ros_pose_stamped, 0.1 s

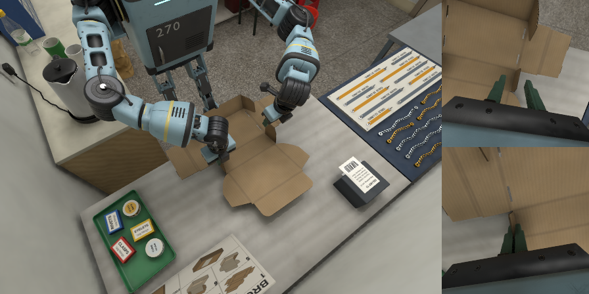R 557 -111 55, 1 1 -100, -2 100 1, 2. L 540 123 120, -24 -1 -97, -4 100 0, 40. Base. Camera 863 -266 816, -41 22 -88, 51 86 -3
right_pose: {position: {x: 0.5573, y: -0.1113, z: 0.0554}, orientation: {x: -0.012, y: 1.000, z: 0.007, w: 0.007}}
right_gripper: {position: 0.0020}
left_pose: {position: {x: 0.5396, y: 0.1232, z: 0.1200}, orientation: {x: 0.021, y: -0.992, z: 0.002, w: 0.121}}
left_gripper: {position: 0.0396}
base: {forward: 0.0000, left: 0.0000, turn_left: 0.000}

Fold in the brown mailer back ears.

right_pose: {position: {x: 0.5465, y: -0.1120, z: 0.0581}, orientation: {x: -0.017, y: 0.995, z: 0.010, w: 0.100}}
right_gripper: {position: 0.0000}
left_pose: {position: {x: 0.5397, y: 0.1233, z: 0.1199}, orientation: {x: 0.021, y: -0.993, z: 0.002, w: 0.120}}
base: {forward: 0.0000, left: 0.0002, turn_left: 0.000}
